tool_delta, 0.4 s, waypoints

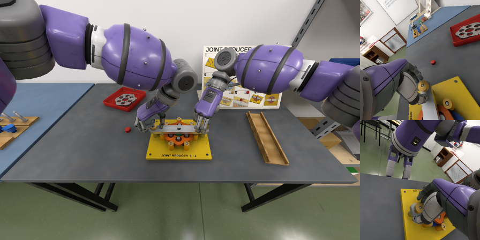R 95 336 305, -1 100 0, -61 -1 -79, 40, tips 15 19 124, 23 75 126, 7 74 125, -10 40 66. L -102 337 301, 0 100 0, 98 0 19, 40, tips 15 -19 124, 24 -75 125, 7 -74 125, -10 -41 66. Base. Head 0 45. Camera 417, 0 71 71, 100 0 0

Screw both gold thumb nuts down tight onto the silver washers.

R500500501501500500485t500508500i500492500m500493500r500500500 L501500501500500500486t500491500i500509500m500509500r500500499 B500500500 E501500
